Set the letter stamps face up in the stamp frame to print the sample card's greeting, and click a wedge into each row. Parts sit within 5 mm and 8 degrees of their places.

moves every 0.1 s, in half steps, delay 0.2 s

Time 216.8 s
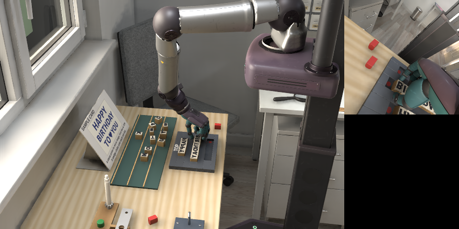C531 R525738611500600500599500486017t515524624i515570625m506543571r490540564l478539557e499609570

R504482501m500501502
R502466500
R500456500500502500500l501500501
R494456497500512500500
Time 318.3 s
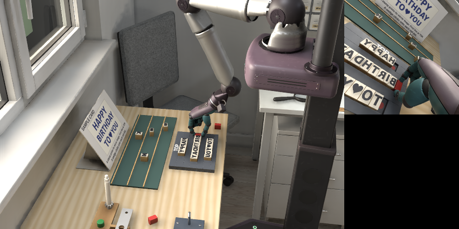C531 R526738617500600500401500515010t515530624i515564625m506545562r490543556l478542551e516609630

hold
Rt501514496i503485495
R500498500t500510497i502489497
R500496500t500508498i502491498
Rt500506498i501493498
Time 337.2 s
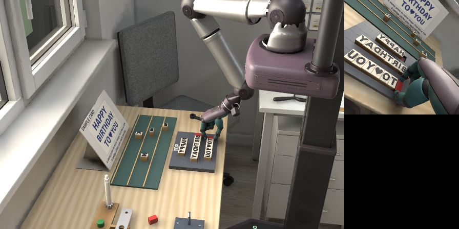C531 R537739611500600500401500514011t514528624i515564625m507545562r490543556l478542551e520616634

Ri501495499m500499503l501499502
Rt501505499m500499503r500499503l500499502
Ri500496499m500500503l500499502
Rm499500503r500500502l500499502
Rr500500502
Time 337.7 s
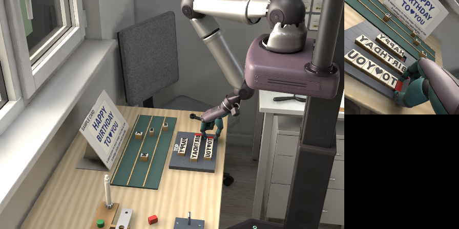C531 R537738611500600500401500514011t514528625i515564626m507544565r490542559l478541553e520616634

R502500498t501504499m500500502l501500502
R502498498m500500502
Rr500499501
R502496498
hold
R502494498m500500501
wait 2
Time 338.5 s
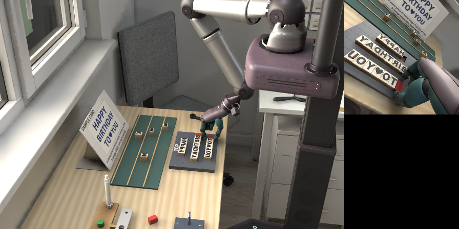C531 R537738611500600500401500514012t514528624i515565626m506544569r490541562l479540556e520616634

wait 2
Rt500502500i500498500
Rt499500500i500500501
Rt500498500i500502500
R500498500t500495500i500504499
Ri500504499
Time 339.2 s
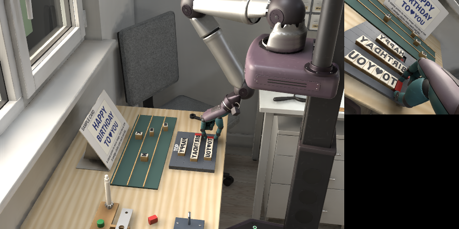C531 R537738611500600500401500514013t514527625i515567627m506543570r490541562l479540556e520615634

hold
Rt501499500m500500502r500500502l500500502
Rt501500500
Ri500499500m500500502
Rm500500502r500500502l500500502
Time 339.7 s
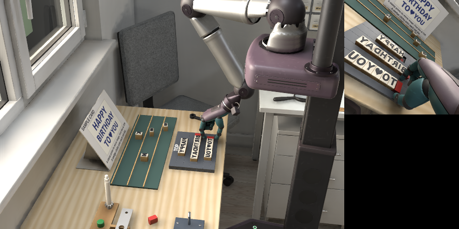C531 R537738611500600500401500514019t515523625i515571626m506543572r490541563l479540558e520615634

Rm500500502
Rm500500502r500500502
Rl500499501
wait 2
R502492500
R502482500
R502466500
R501456496
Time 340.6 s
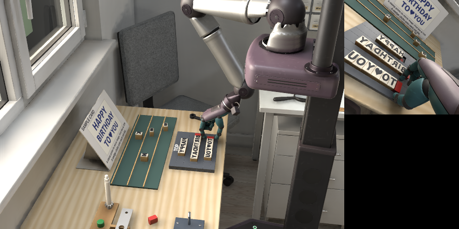C531 R537737611500600500401500514019t515523625i515570626m507543574r490541566l479539560e520614634

R494450479
R482450460500498500500
R469464434500492500500
R458478414500486500500
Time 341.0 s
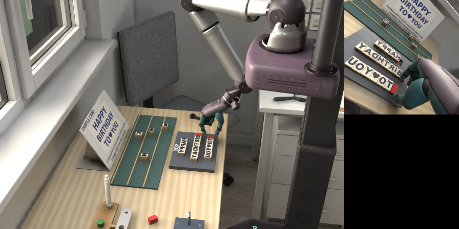C531 R536730609500600500401500514019t515523625i515570626m507543574r490541566l479539560e518608633

R452492400500482500500
R450498392500480500500
R449500386500478500500
R447500383500478500500
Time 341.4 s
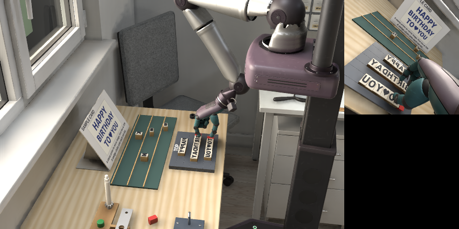C531 R529727595500600500400500506019t515523625i515570626m507543574r490541566l479539560e512606624

R447498383500476502500
R447498385500478502500
R449498386500476500500
R448500388500478500500
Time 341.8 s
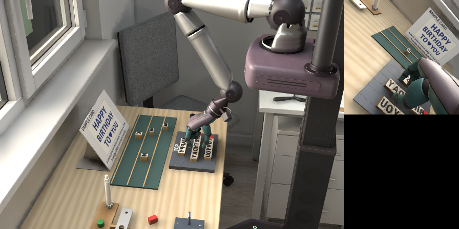C531 R520727577500600500400500493019t515523625i515570626m507543574r490541566l479539560e505606611

R450500388498478500500
R450500388498478500500
R448498388498476500500
R446498389500476502500
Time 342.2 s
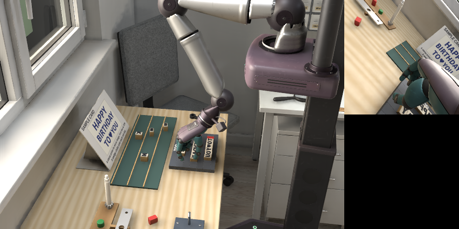C531 R512728559500600500402500481019t515523625i515570626m507543574r490541566l479539560e501604598

R446498389500478502500
R448498390500478500500
R448496390500478500500
R450496390500478500500e498484431
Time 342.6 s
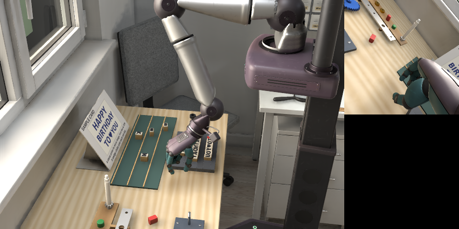C531 R503728539500600500405500468019t515523625i515570626m507543574r490541566l479539560e498600585

R450496390498476500500e500484429
R450496392498478500500e503490434
R447496393498478502500
R449498396500482502500
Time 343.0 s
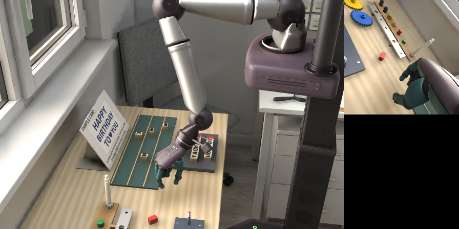C531 R495728524501600500410501457019t515523625i515570626m507543574r490541566l479539560e498598573

R454500405
R460506416
R472520438
R482532460
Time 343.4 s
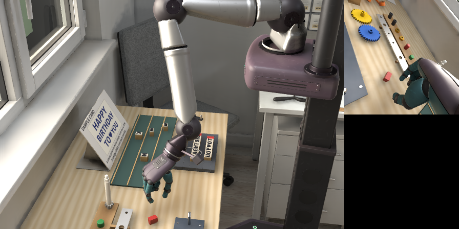C531 R488728508500600500413500451019t515523625i515570626m507543574r490541566l479539560e500597562

R493538483
R497532493
R500522500
hold
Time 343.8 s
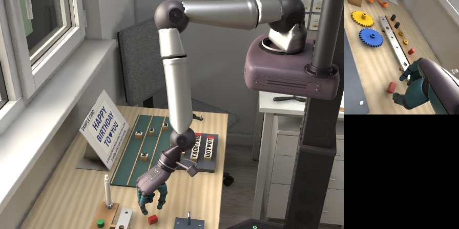C531 R485733503500600500413500450019t515523625i515570626m507543574r490541566l479539560e501602557

hold
hold
hold
hold
